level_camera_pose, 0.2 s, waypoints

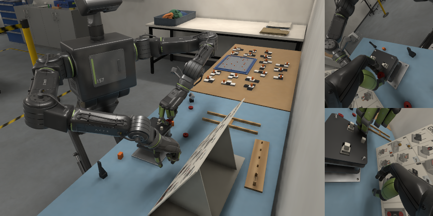R 3 615 678, 0 100 0, 85 0 52, 31, tips 15 24 125, 24 70 125, 6 69 125, -10 40 66, -21 39 59. L 18 542 850, 1 100 -1, 84 0 55, 16, tips 20 -32 124, 24 -63 126, 5 -63 125, -10 -43 56, -22 -42 51. Base. Camera 673, -1 50 87, 100 2 0
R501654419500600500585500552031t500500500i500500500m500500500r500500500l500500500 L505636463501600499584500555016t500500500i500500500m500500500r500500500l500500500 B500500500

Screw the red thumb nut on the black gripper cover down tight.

L505636462500600500600500500001t493485494i498512496m501508497
